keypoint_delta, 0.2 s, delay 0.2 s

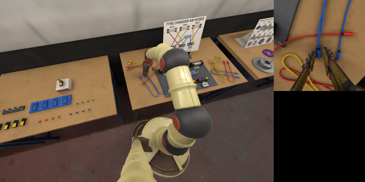R 98 827 588, -2 100 2, -74 0 -67, 25. Base. Camera 863, 0 91 42, 100 0 0

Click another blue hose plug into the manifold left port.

R500504500500499500500499500 B500500500
